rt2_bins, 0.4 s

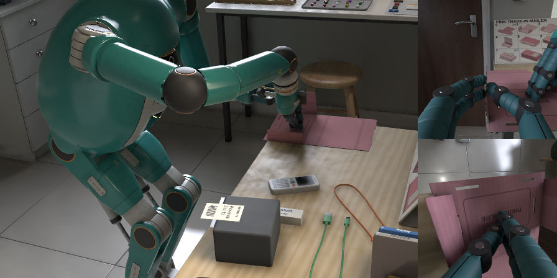R 513 3 17, 0 36 -93, 0 93 36, 0, tips 0 20 144, 12 23 158, -12 23 157. L 457 122 54, 100 6 0, 5 -100 -7, 0, tips 0 6 145, 12 -9 147, -12 -9 147. Base. Camera 915 -1310 725, -39 79 -47, 91 41 -8

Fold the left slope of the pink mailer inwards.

0 128 128 128 128 128 128 255 128 128 128 128 128 128 128 128 128 128 124 128 180 130 129 255 128 128 128 128 128 128 128 128 128 128 128 128
